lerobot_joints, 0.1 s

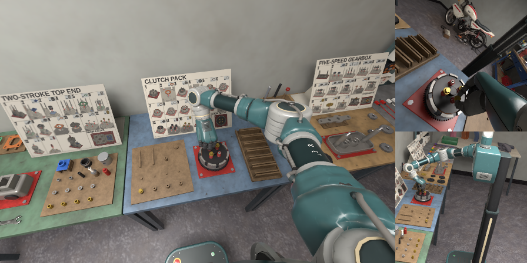R joints 68 25 -88 63 95 -105 -146, 504 -142 904, 1 -1 -100, -100 -10 0, 1, tips 15 35 125, 16 59 125, 6 44 73, -10 40 66, -21 39 59. Torso joints 813. Base. Head -11 53. Camera 128 -17 1526, 59 -11 -80, -19 -98 0
{"j1.pos": 67.7, "j2.pos": 25.3, "j3.pos": -88.2, "j4.pos": 62.7, "j5.pos": 94.8, "j6.pos": -105.1, "j7.pos": -146.3, "grip.pos": 1, "thumb_x.pos": 14.7, "thumb_y.pos": 35.3, "thumb_z.pos": 124.5, "index_x.pos": 15.7, "index_y.pos": 58.5, "index_z.pos": 125.4, "middle_x.pos": 6.2, "middle_y.pos": 43.6, "middle_z.pos": 73.4, "ring_x.pos": -9.6, "ring_y.pos": 40.1, "ring_z.pos": 65.6, "little_x.pos": -21.5, "little_y.pos": 39.3, "little_z.pos": 59.0, "t1.pos": 813.2, "forward.pos": 0.0, "left.pos": 0.0, "turn_left.pos": 0.0, "pan.pos": -11.0, "tilt.pos": 53.0}

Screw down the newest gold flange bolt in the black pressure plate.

{"j1.pos": 64.7, "j2.pos": 30.2, "j3.pos": -82.6, "j4.pos": 63.4, "j5.pos": 101.9, "j6.pos": -97.6, "j7.pos": -127.2, "grip.pos": 0, "thumb_x.pos": 16.5, "thumb_y.pos": 46.4, "thumb_z.pos": 120.9, "index_x.pos": 17.4, "index_y.pos": 48.2, "index_z.pos": 121.7, "middle_x.pos": 6.2, "middle_y.pos": 43.5, "middle_z.pos": 70.9, "ring_x.pos": -9.6, "ring_y.pos": 40.1, "ring_z.pos": 63.2, "little_x.pos": -20.9, "little_y.pos": 39.3, "little_z.pos": 56.5, "t1.pos": 814.0, "forward.pos": 0.0, "left.pos": -0.1, "turn_left.pos": 0.0, "pan.pos": -11.1, "tilt.pos": 52.9}
